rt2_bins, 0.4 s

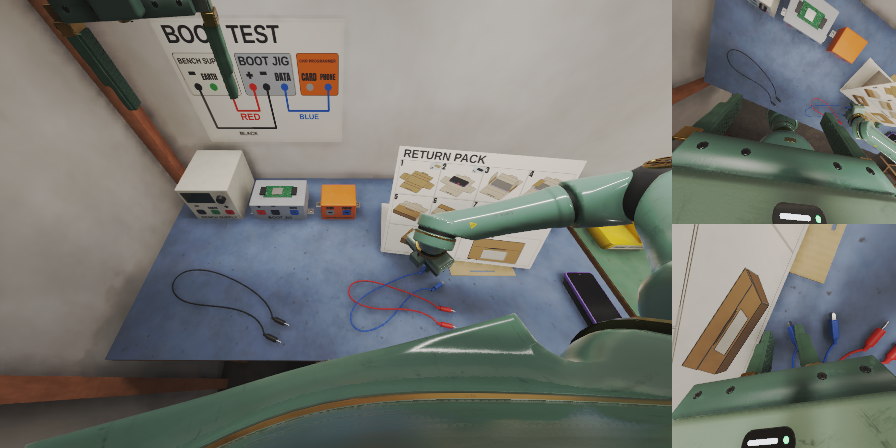R 331 -316 27, 8 -25 -97, -96 -30 0, 30. L 455 106 467, 1 0 -100, 0 -100 0, 110. Base. Head -13 55. Camera 123 -16 602, 56 -13 -82, -22 -97 0

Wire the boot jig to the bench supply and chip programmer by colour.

0 126 124 126 143 133 132 186 128 128 128 128 128 128 0 128 128 128 128 128
